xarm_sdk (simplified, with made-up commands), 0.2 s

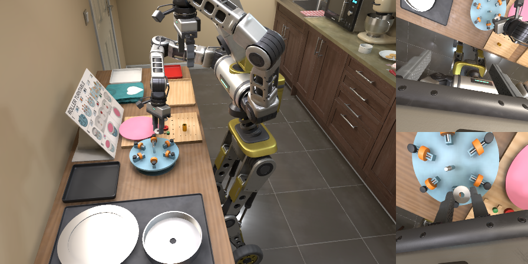R 398 -32 140, 11 16 -98, 49 -87 -9, 30. L 307 151 548, 0 0 -100, 0 -100 0, 110. Base. Camera 506 1025 921, -21 -77 -60, -96 26 0
right.set_servo_cartesian([397.8, -31.8, 140.0, -174.9, -9.9, 28.6])
right.set_gripper_position(233)
left.set_servo_cartesian([306.8, 151.3, 548.1, 179.9, 0.0, 0.1])
left.set_gripper_position(850)
base.move(0.0, 0.0, 0.0)

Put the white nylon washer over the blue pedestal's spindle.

right.set_servo_cartesian([409.9, -13.8, 139.5, -172.2, -13.8, 21.6])
right.set_gripper_position(214)
left.set_servo_cartesian([306.8, 151.6, 548.1, 179.9, 0.0, 0.1])
base.move(0.1, 0.1, 0.0)
